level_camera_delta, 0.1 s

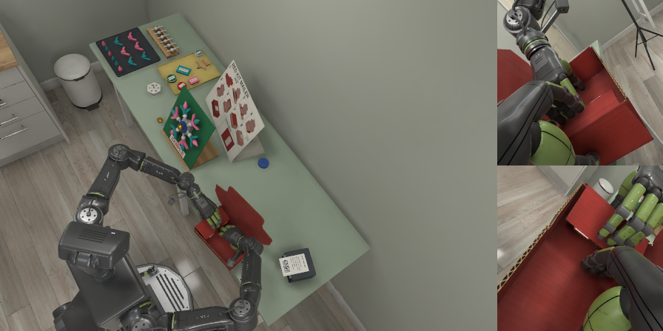R 69 1579 441, -1 100 2, -70 -2 72, 96, tips 17 -9 122, 22 106 124, 4 106 125, -13 107 122, -28 105 102. L -28 1545 524, 25 93 -26, -65 36 67, 56, tips 15 -17 124, 21 -88 125, 4 -89 125, -12 -85 122, -26 -83 111. Base. Camera 2444, 9 88 47, 100 -10 0

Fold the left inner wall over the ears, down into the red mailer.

R502512497496501497499t500500500i500499501m497493502r500500500l500500500 L501509499507500507482t501494499i500504500m500501500r500503500l499499498 B500500500
